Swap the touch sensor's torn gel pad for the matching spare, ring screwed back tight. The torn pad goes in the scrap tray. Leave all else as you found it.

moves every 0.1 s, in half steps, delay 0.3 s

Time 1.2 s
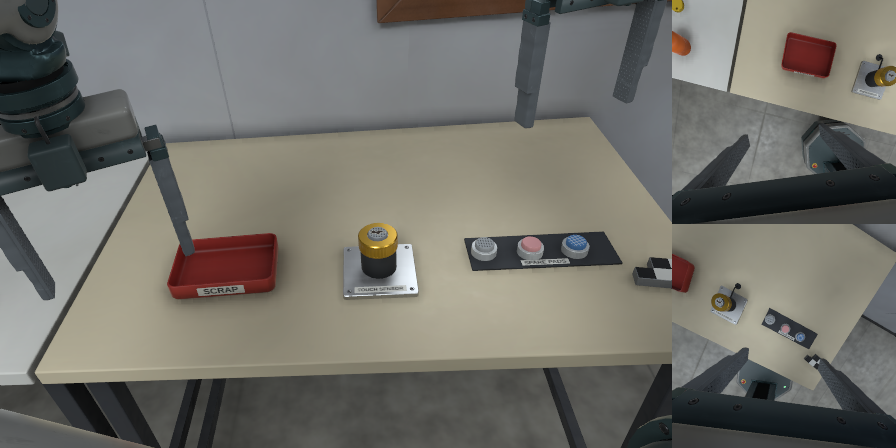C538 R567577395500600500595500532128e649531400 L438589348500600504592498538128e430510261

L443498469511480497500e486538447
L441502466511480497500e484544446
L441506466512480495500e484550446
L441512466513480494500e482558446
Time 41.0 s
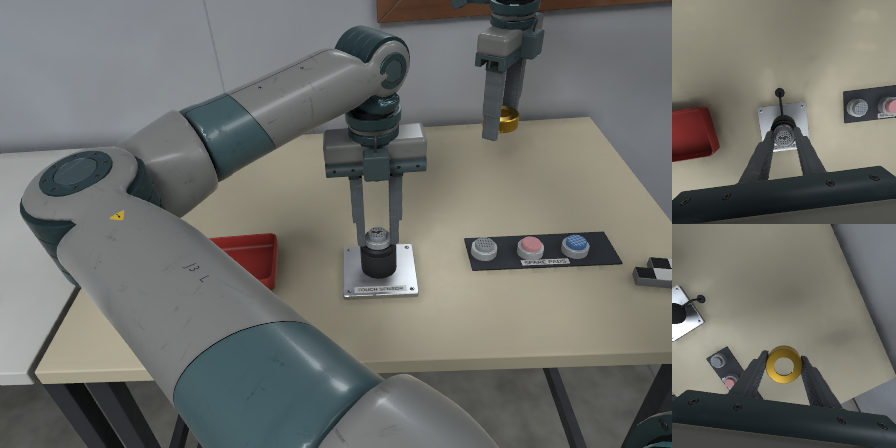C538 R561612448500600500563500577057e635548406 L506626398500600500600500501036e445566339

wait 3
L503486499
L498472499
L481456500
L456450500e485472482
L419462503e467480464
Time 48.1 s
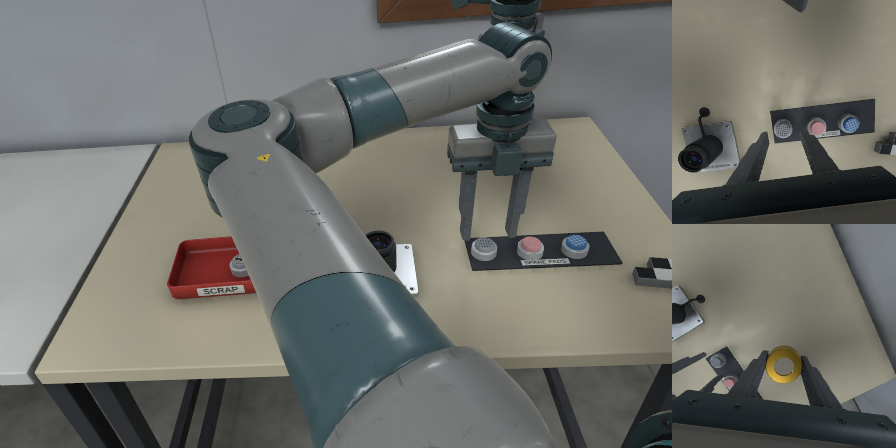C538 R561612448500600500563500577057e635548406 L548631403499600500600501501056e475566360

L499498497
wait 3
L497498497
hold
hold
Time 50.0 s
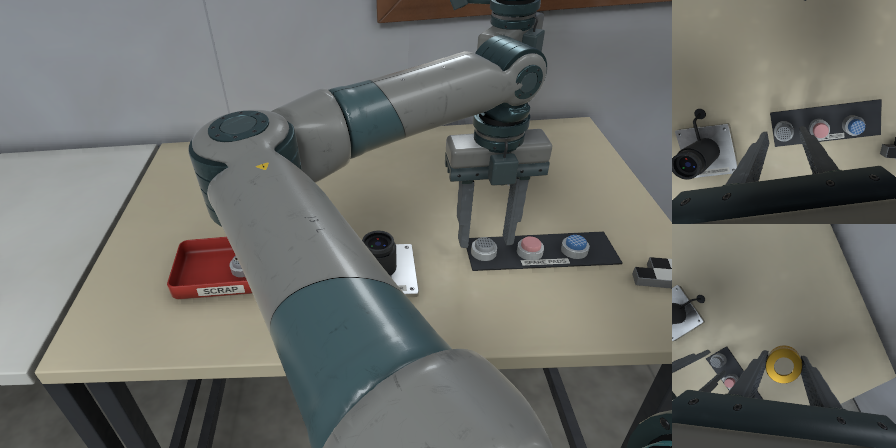C538 R561612448500600500563500577057e635548406 L547634403500600500600500501056e474569359

L499514497
L499514497
L501510498
hold
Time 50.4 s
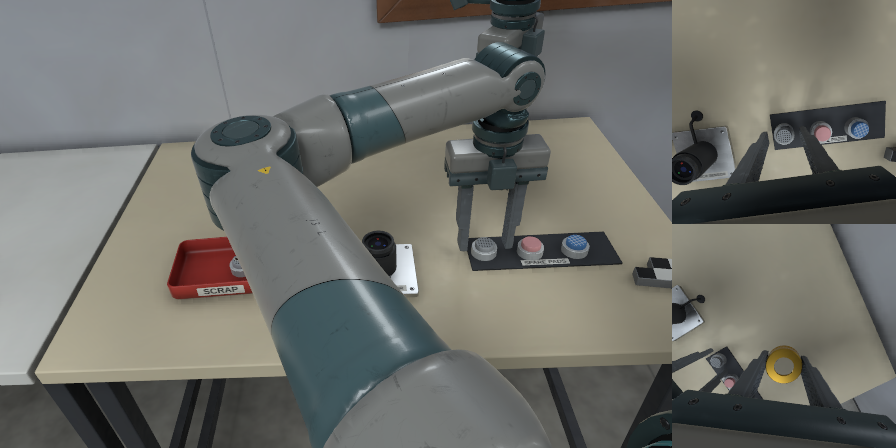C538 R561612448500600500563500577057e635548406 L547637403500600500600500501056e474570360

hold
hold
L499498497500500500460
L499498497500500500460
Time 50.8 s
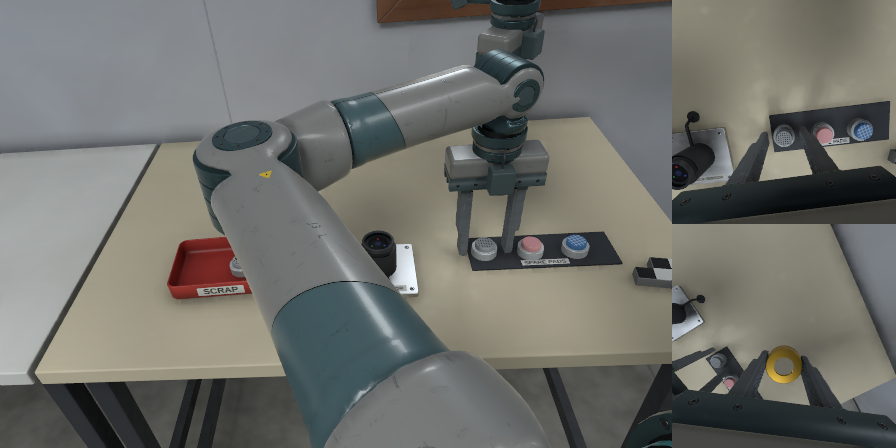C538 R561612448500600500563500577057e635548406 L547639403500600500600500501056e475571360

L499498497500500500460
L499498497500500500490
L499498497500500500490
L501498498500500500490
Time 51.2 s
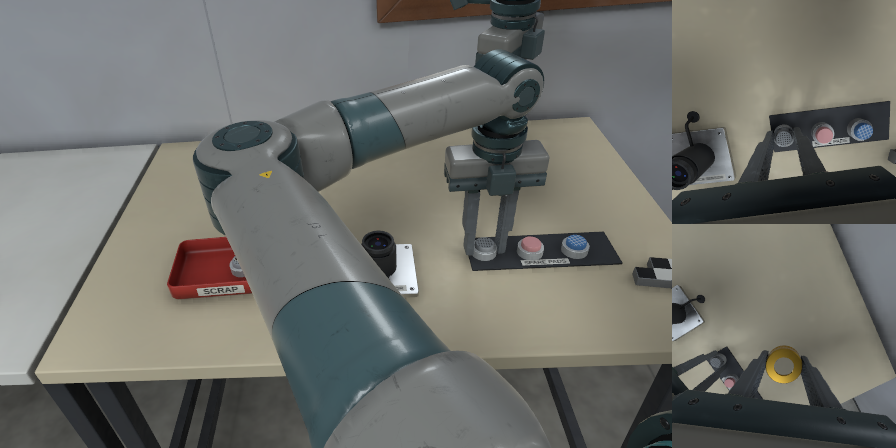C538 R561612448500600500563500577057e635548406 L547639403500600500600500501036e475571360

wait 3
L499498497
hold
hold
L499484497
L497466497
L487436496
L471418493
L436414490e452452474
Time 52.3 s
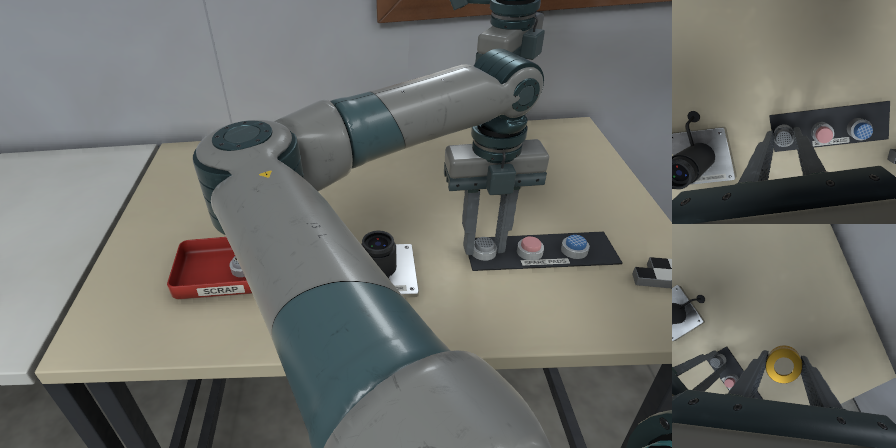C538 R561612448500600500563500577057e635548406 L547638403500600500600500501036e475571360

L404422486e427454458
L380438482
L370448479
L366462480
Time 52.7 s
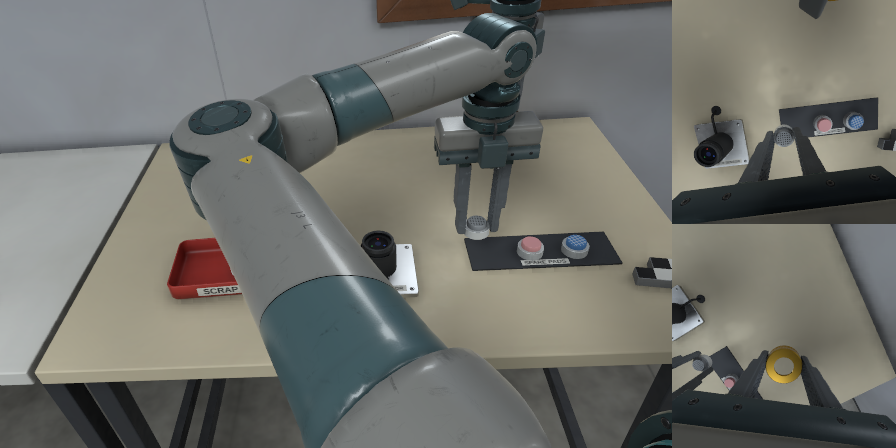C538 R561612448500600500563500577057e635548406 L541626402500600500600500501036e471565358

L368480480
L388506483
L416526486
L451536490
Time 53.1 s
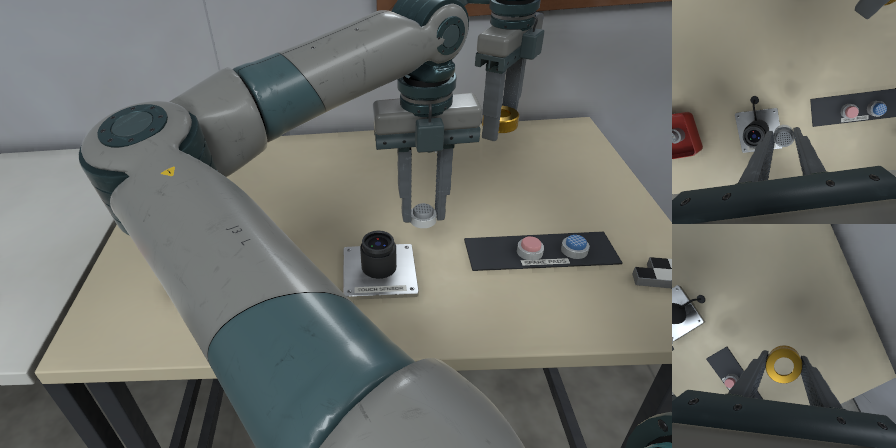C538 R561612448500600500563500577057e635548406 L520618400500600500600500501036e456560348

L477532495
L494520498
hold
L501502498
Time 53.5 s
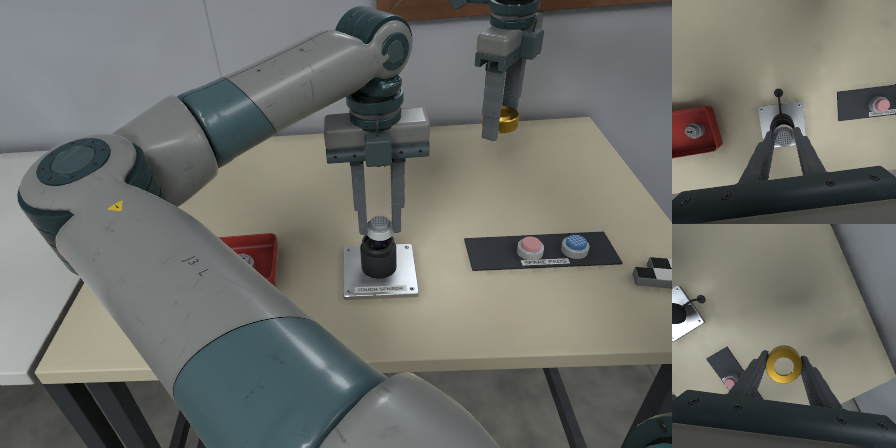C538 R561612448500600500563500577057e635548406 L507621398500600500600500501036e446563340

hold
hold
hold
L503500499
L503504499
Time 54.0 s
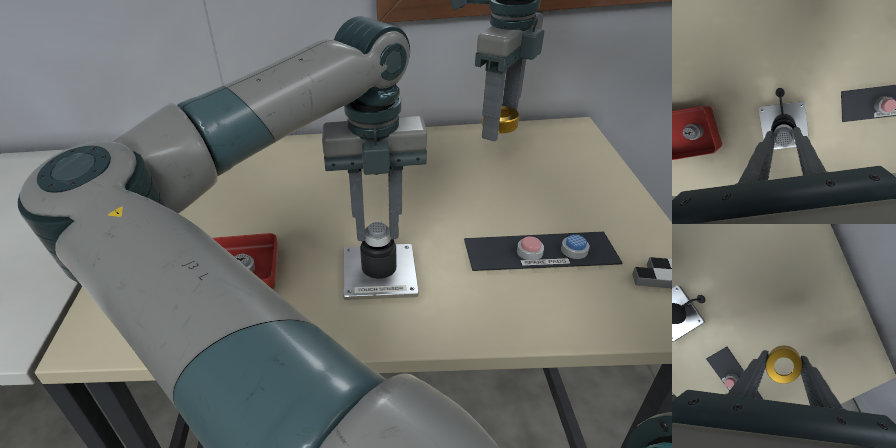C538 R561612448500600500563500577057e635548406 L506623398500600500600500501036e445564339

L503508499
L501510498
L501512498
L501510498
hold
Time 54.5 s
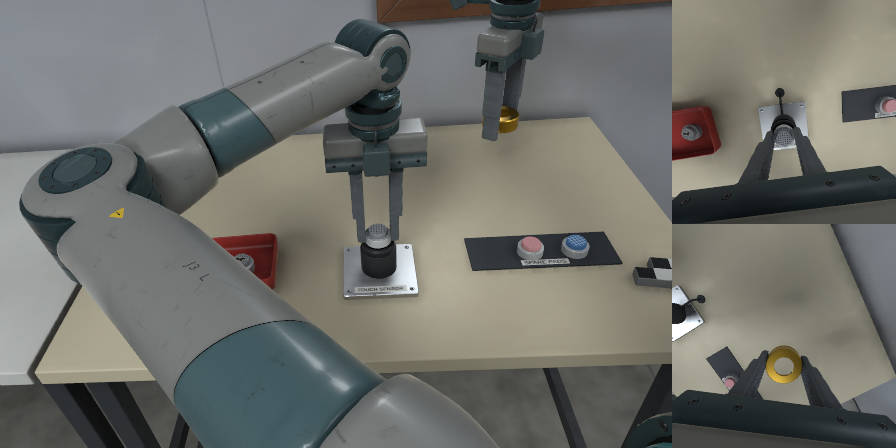C538 R561612448500600500563500577057e635548406 L506625398500600500600500501036e445565339

hold
hold
L501500498500500500516
hold
hold
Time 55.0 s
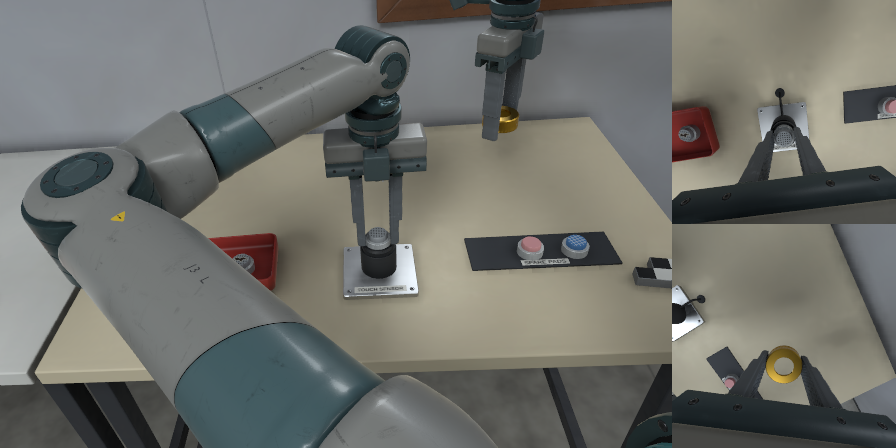C538 R561612448500600500563500577057e635548406 L506626398500600500600500501036e445566339

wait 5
L503498499
hold
hold
R491498489500496500500 L501484498e503490503
R478498476500492500500 L499468497e502478501
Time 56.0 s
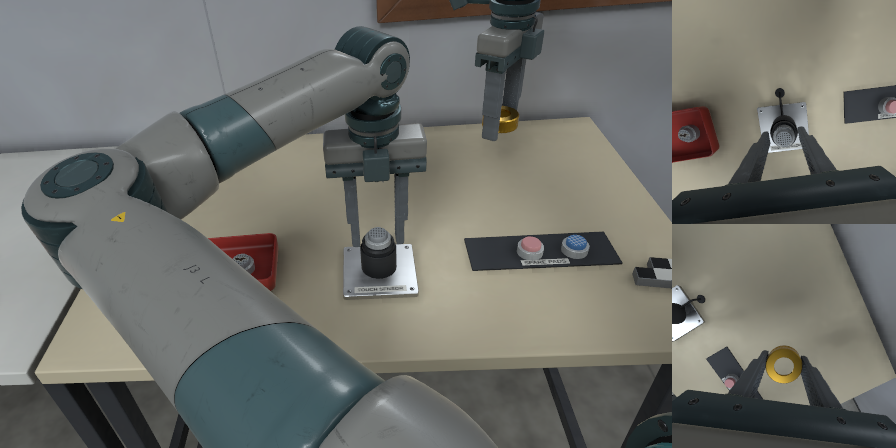C538 R561612448500600500563500577057e635548406 L506626398500600500600500501052e445566339

R455498456500484500500 L488440498
R436498437500480500500e459498497 L469424498
R418496421500476500500e447492495 L432430503
R409496412499474502500 L398454503
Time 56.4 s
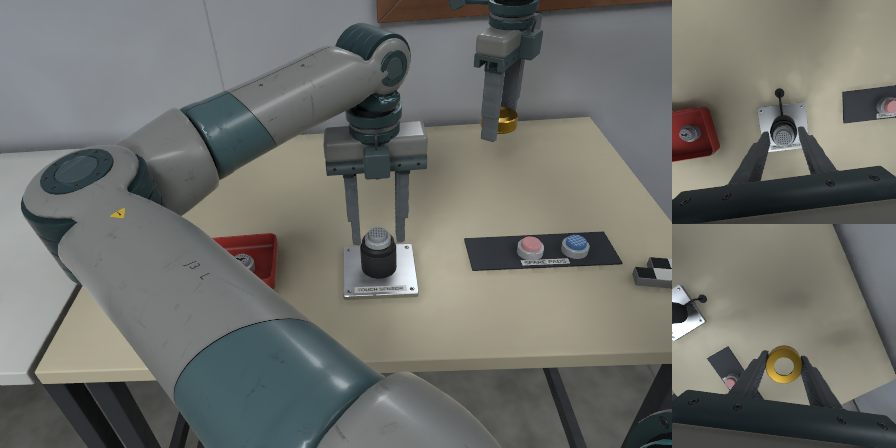C538 R560612447500600500562500578057e635548406 L507624398500600500600500501052e445564339

R402498406499474502500 L373478503
R400498405499474502500 L362490504
R400498405500474500500 L360494503
R402498406500474500500 L362494506
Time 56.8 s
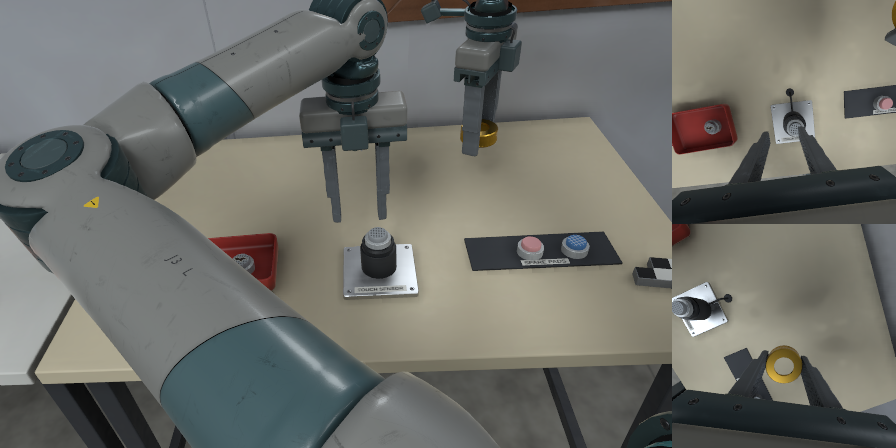C538 R548612436500600500552500585057e628547406 L498614399500600500600500501052e442559335

R402496406500474500500 L362494506e469502459
R402498406499474502500 L362494504e473498460
R402498406499474502500e405498474 L368494504e481496469
R406504407499474502500 L379494503
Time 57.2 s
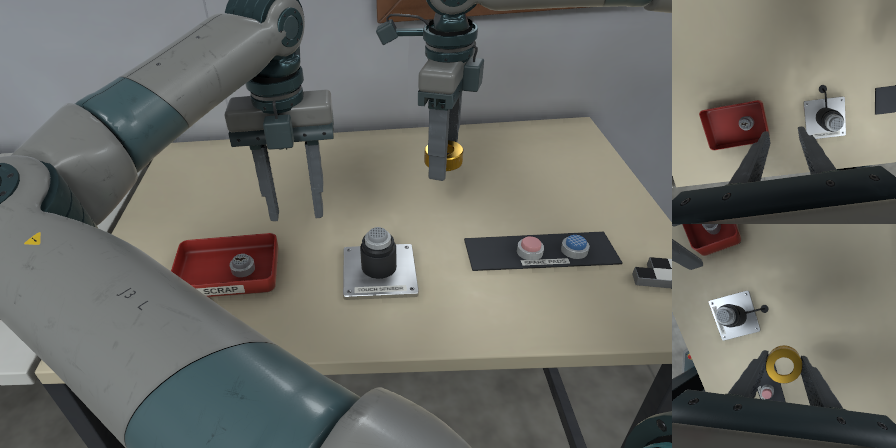C538 R531612421500600500539500592057e615546404 L475613400501600500600499501052e434560326

R419526419500474500500 L406494503
R437556436500476500500 L432496501
R462572461500480500500 L464498501
R483570482499484502500
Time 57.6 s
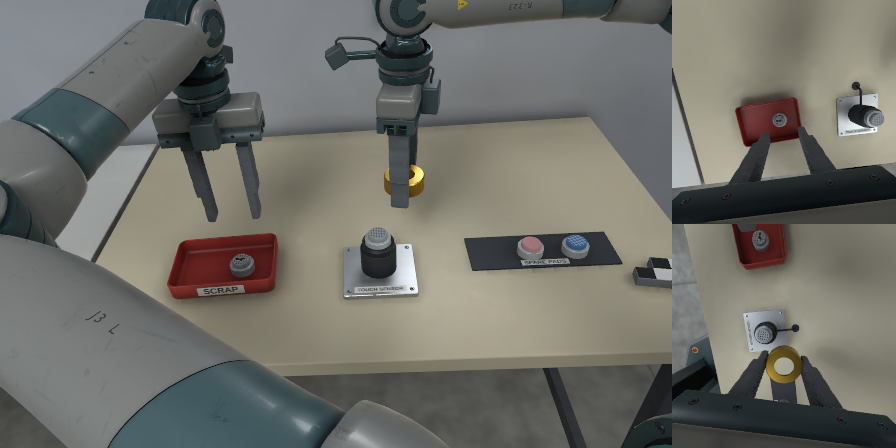C538 R515612406500600500525500597057e600545400 L453612401501600500600499501052e430559320

R498554493
R501538496499494502500
R503522499
hold
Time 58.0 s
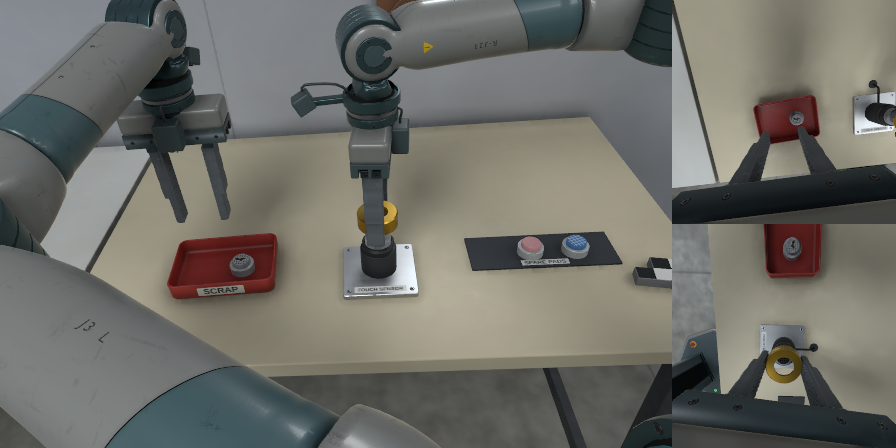C538 R506622398501600500512500599057e592551398 L444612401501600500600499501052e429560318

hold
R503498499
hold
hold
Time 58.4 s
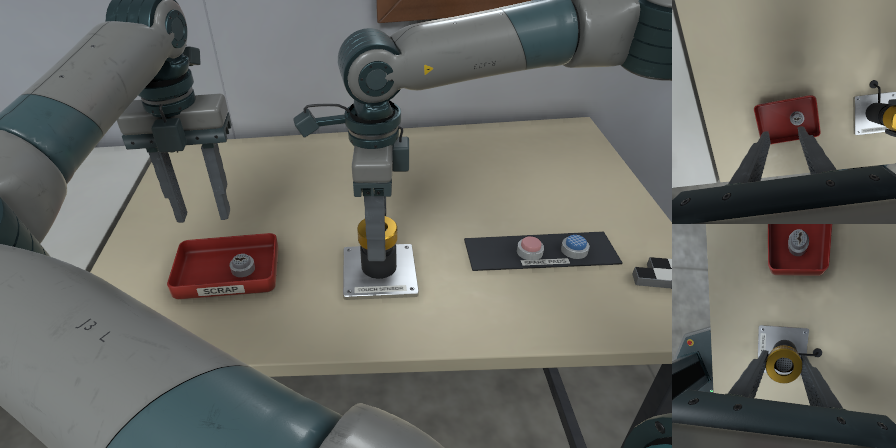C538 R506628398500600500510500600057e592555399 L444612401500600500600500501052e429560318

hold
hold
R504498499 L504496499
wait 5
R503498499
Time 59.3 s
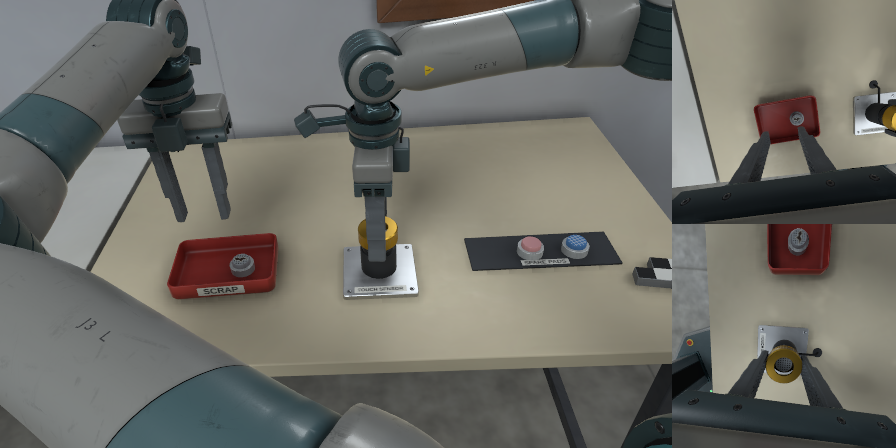C538 R507628398500600500510500600057e592555399 L444612401500600500600500501052e429559318

R503502499
R503506499
R503510499
R503510499
R503508499
R503508499500500500500
hold
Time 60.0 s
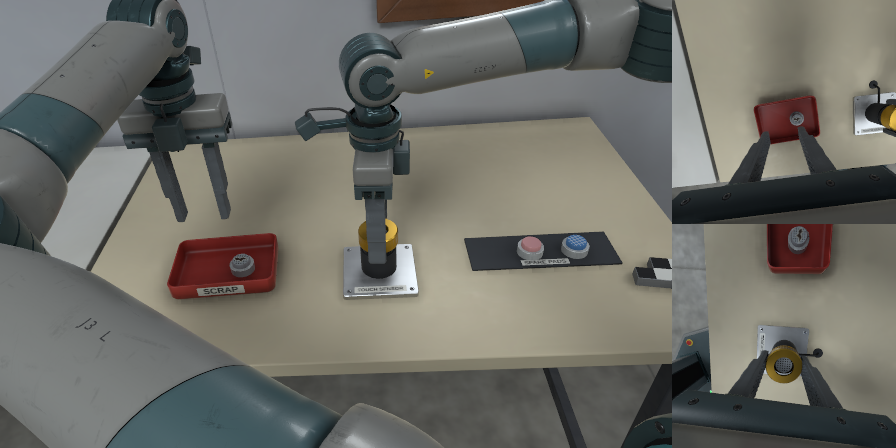C538 R507629398500600500510500600057e592555399 L444612401500600500600500501052e429559318

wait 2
R500510500
R500512500
R500514500
R500516500
R500518500
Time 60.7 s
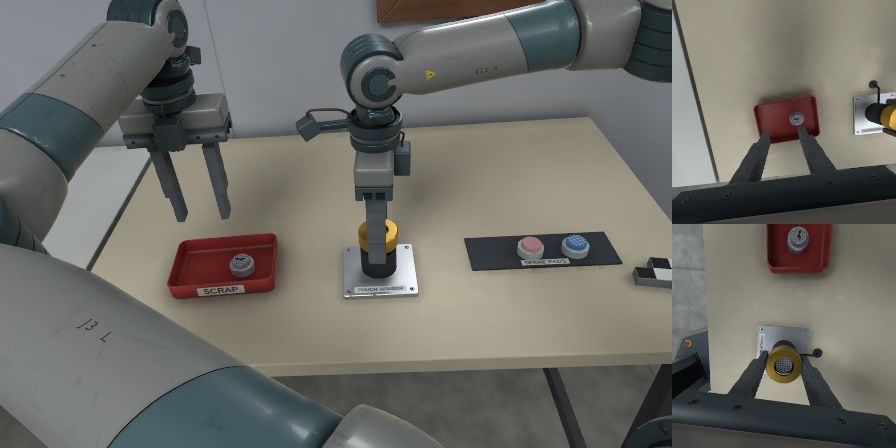C538 R507629398499600501510500599057e592555399 L444612401500600500600500501052e429560318

R503510499
hold
hold
R502498501
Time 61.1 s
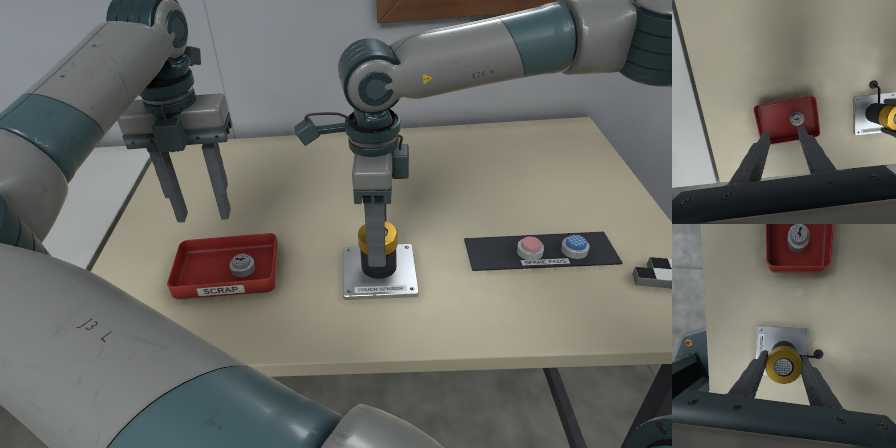C538 R506630398500600500510500600058e591556399 L444612401500600500600500501052e429560318

hold
hold
hold
hold
hold
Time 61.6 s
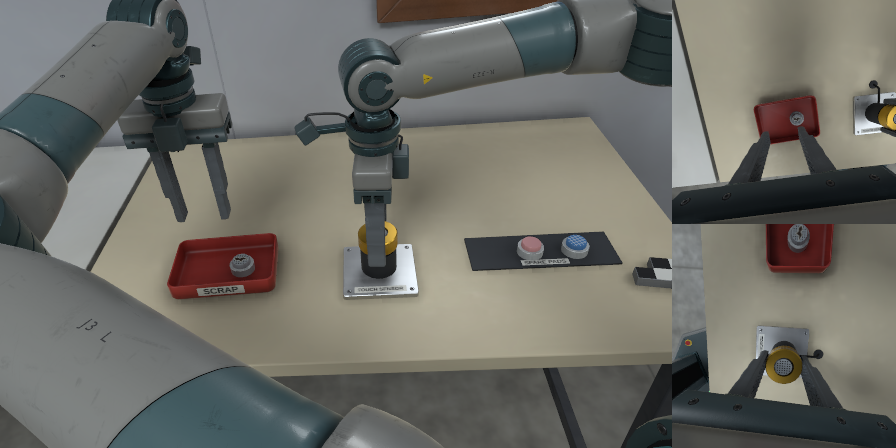C538 R506630398500600500510500600057e591556399 L444612401500600500600500501052e429560318

R501498498500546500500
R501500498500592500500
R501500498500630500500
R501500498500644500500
R503500499500646500500
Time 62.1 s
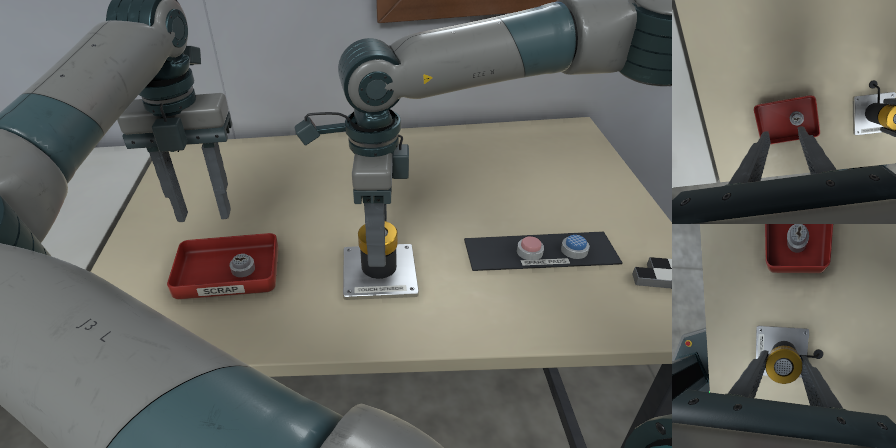C538 R506630398500600500514500599057e591556399 L444612401500600500600500501052e429559318

R503502499500648500500
R501502498500648500500e496482494
R501502498500648500500
R501502498500648500500
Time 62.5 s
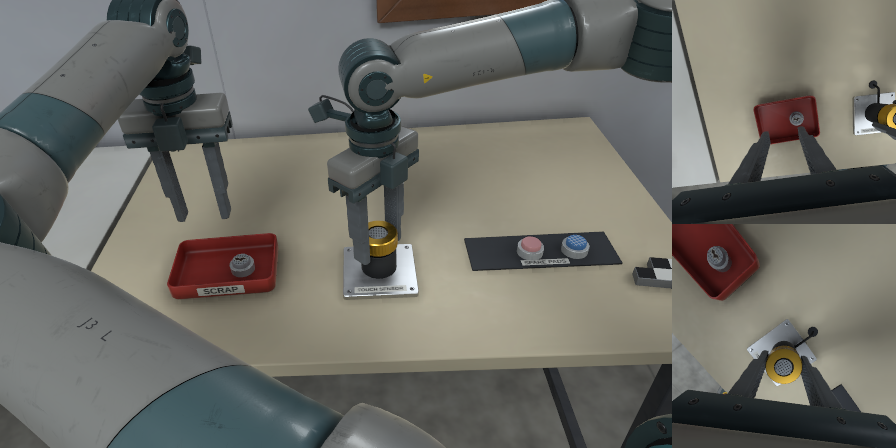C538 R506630398500600500578500562057e591555398 L444612401500600500600500501052e429559318

R501502498500648500500
R501502498500648500500
R501502498500648500500
R501502498500646500500
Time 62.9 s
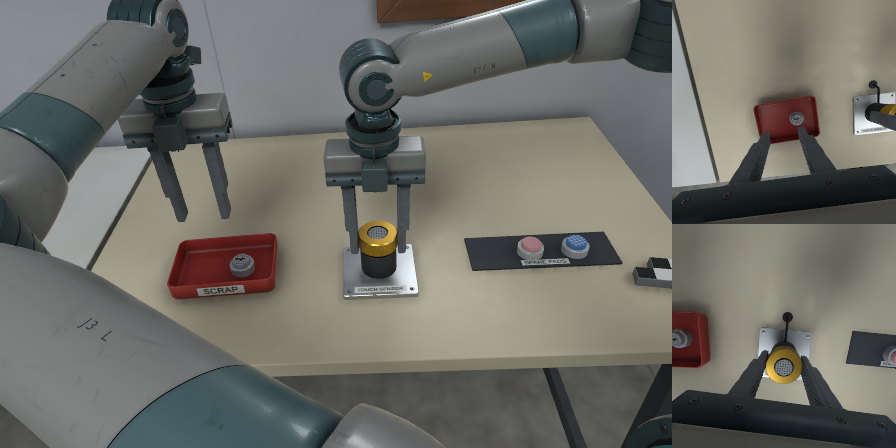C538 R506630398500600500599500483057e591551398 L444612401500600500600500501052e429559318

R501502498500646500500
R501502498500648500500e490478491
R500502500500648500500
R500502500500648500500
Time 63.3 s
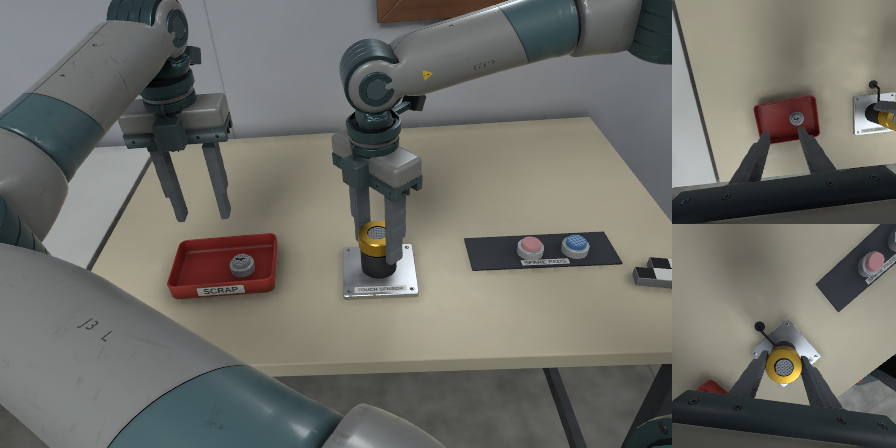C538 R507630398500600500554500416057e591549397 L444612401500600500600500501052e429560318

R500502500500648500500
R500502500500648500500
R500502500500648500500
R500502500500648500500
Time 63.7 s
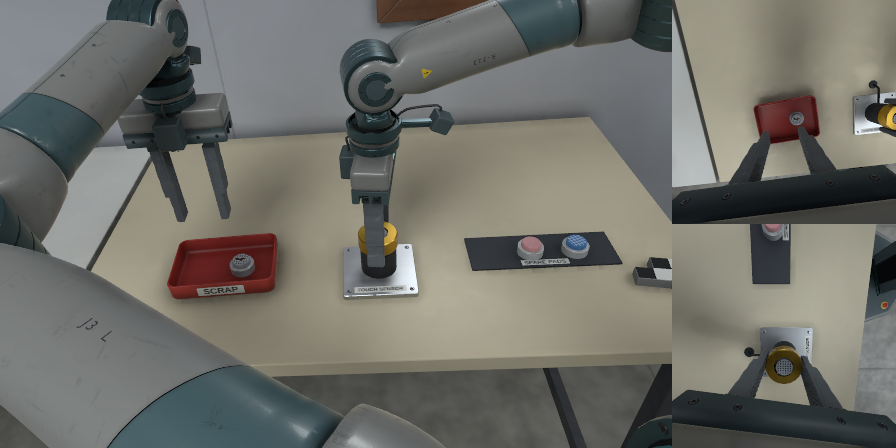C538 R507631398500600500474500404057e590544396 L444612401500600500600500501052e429559318

R500502500500648500500e485470482
R500502500500648500500
R500502500500646500500
R500502500500646500500
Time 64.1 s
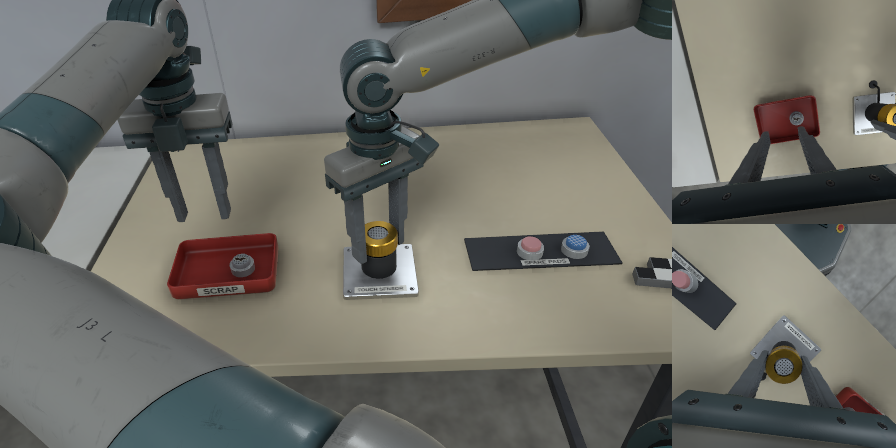C538 R507631398500600500411500455057e589540394 L444612401500600500600500501052e429559318

R500502500500648500500
R500502500500648500500
R500502500500640500500
R502502501500602500500
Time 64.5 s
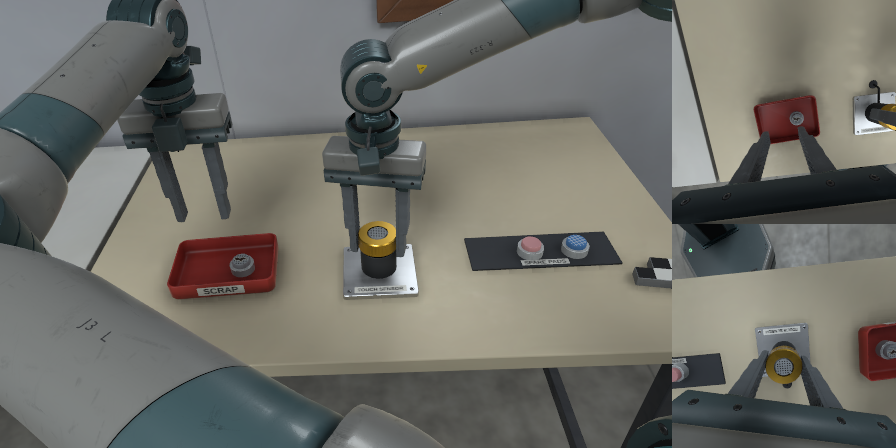C538 R506631398500600500407500536057e586534391 L444612401500600500600500501052e429559318

R502502501500556500511
hold
hold
hold
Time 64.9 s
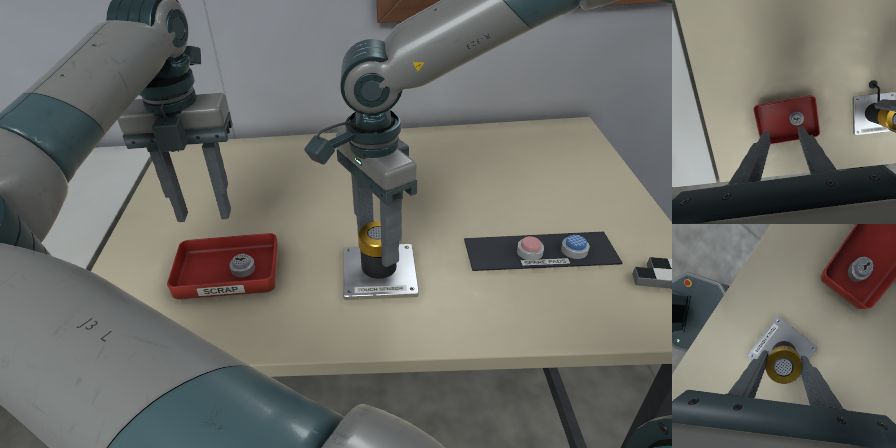C538 R506631398500600500458500591057e584529387 L444612401500600500600500501052e429559318

R503496497502500501500
hold
hold
hold
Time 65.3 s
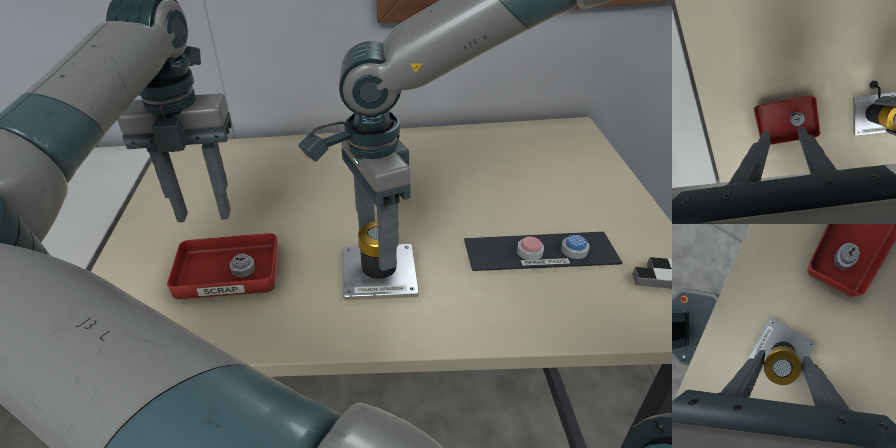C538 R506631398500600500467500594068e584528387 L444612401500600500600500501052e429559318

R503498499500454500500
R503496499500410500500
R503496499500372500500
R503496499500362500500
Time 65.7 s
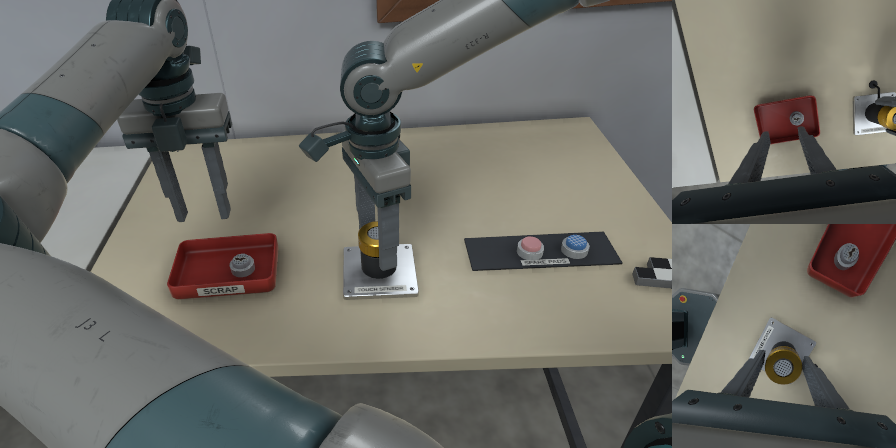C538 R506631398500600500467500594068e584528387 L444612401500600500600500501052e429559318

R504498499500358500500
R503498499500356500500
R503498499500356500500
R503498499500356500500
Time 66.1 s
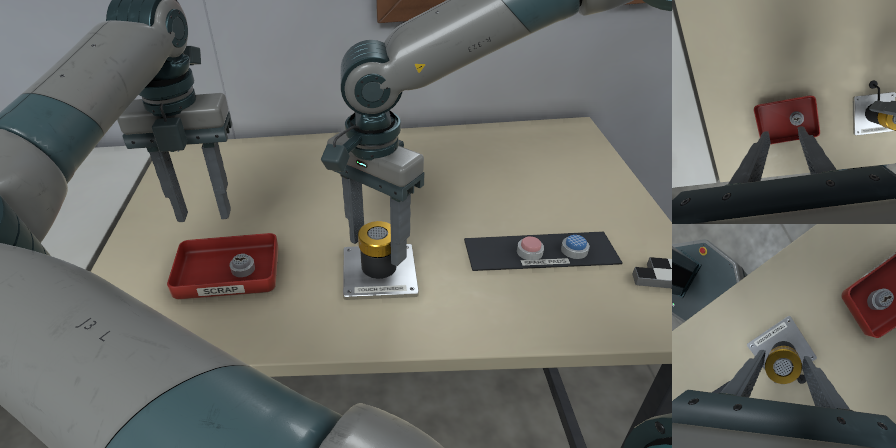C538 R506631398500600500420500561068e586532390 L444612401500600500600500501052e429559318

R503498499500356500500e506532513
R503498499500356500500
R503498499502356501500
R503498499500358500500
